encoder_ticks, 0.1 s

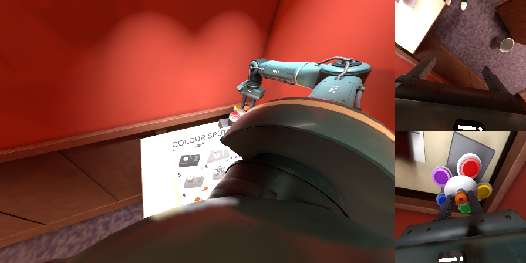R joints 68 100 -82 72 -84 79 -111, 264 -698 174, -2 -1 -100, 99 -12 -2, 36. L joints 128 34 -94 85 -59 110 -125, 434 165 490, 0 0 -100, 0 100 0, 110. Torso joints 498. Base. Head -50 44. Camera 82 -63 580, 46 -55 -70, -77 -64 0
2826,3186,1116,2868,1096,2953,785,36,3504,2434,983,3015,1375,3296,631,110,498,0,0,2048,1480,2551

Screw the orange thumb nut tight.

2831,3185,1111,2865,1097,2953,481,36,3504,2434,983,3016,1375,3295,632,110,498,0,0,2048,1480,2551
